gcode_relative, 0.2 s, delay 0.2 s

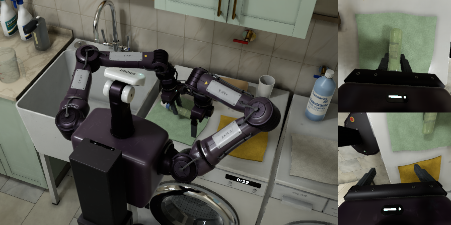R 379 -166 141, 0 0 -100, 100 -6 0, 110. L 506 -16 55, 1 -30 -95, -99 10 -4, 31. Base. Camera -737 -508 1361, 65 28 -70, 41 -91 1

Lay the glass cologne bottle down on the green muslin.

T2 G91 G1 X-2.1 Y-0.8 Z-6.1 A-0.5 B0.7 C0.5 S23.7
